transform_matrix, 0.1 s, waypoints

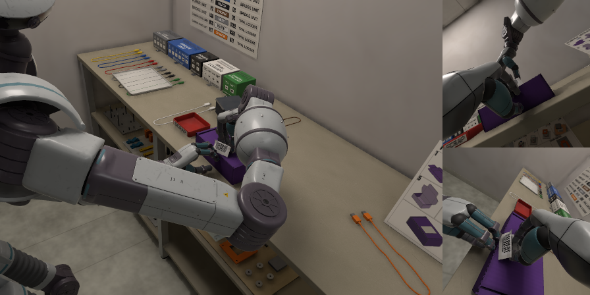R 707 -14 944, 1 -2 -100, 8 100 -2, 21, tips 20 36 153, 30 76 154, 6 80 155. L 631 -22 897, 87 -6 -49, -49 3 -87, 23, tips 21 -36 153, 30 -80 154, 6 -80 155. Base. Camera 11 -875 1697, 50 65 -57, 81 -58 6
right matrix: -0.996 0.085 0.010 0.707 0.085 0.996 -0.017 -0.014 -0.011 -0.016 -1.000 0.944; gripper: 0.021; thumb: 0.020 0.036 0.153; index: 0.030 0.076 0.154; middle: 0.006 0.080 0.155
left matrix: -0.062 -0.491 0.869 0.631 -0.998 0.027 -0.057 -0.022 0.005 -0.871 -0.492 0.897; gripper: 0.023; thumb: 0.021 -0.036 0.153; index: 0.030 -0.080 0.154; middle: 0.006 -0.080 0.155
base: 0.000 0.000 0.000

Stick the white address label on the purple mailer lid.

right matrix: -0.997 0.083 0.002 0.695 0.083 0.996 -0.018 -0.014 -0.003 -0.018 -1.000 0.939; gripper: 0.023; thumb: 0.021 0.037 0.153; index: 0.030 0.083 0.155; middle: 0.006 0.078 0.155
left matrix: -0.061 -0.494 0.867 0.633 -0.998 0.026 -0.055 -0.022 0.005 -0.869 -0.494 0.896; gripper: 0.026; thumb: 0.022 -0.036 0.153; index: 0.030 -0.083 0.155; middle: 0.005 -0.082 0.156
